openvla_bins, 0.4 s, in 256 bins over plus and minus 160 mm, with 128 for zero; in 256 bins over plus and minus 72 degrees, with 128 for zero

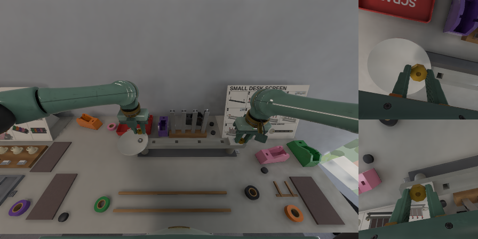R 268 88 517, -1 68 73, -100 -1 0, 27. L -182 53 551, 0 68 73, 100 1 0, 27. Base. Head 0 47. Camera 594, 0 -68 -73

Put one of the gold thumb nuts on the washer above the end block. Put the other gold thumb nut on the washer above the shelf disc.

128 128 128 128 128 128 40 128 128 128 128 128 128 0 128 128 128 128 128
